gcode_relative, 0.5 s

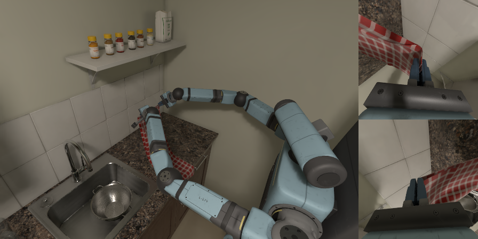R 887 -266 1300, 76 0 -64, -64 0 -76, 3. L 890 -90 1297, 74 -42 -52, 57 0 82, 3. Camera 200 655 1921, 42 -72 -54, -84 -53 6

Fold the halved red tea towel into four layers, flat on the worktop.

T1 G91 G1 X1.3 Y-1.3 Z35.5 A0.0 B0.0 C0.0 S0.4
T2 G91 G1 X1.7 Y-1.5 Z37.7 A0.0 B0.0 C0.0 S0.0
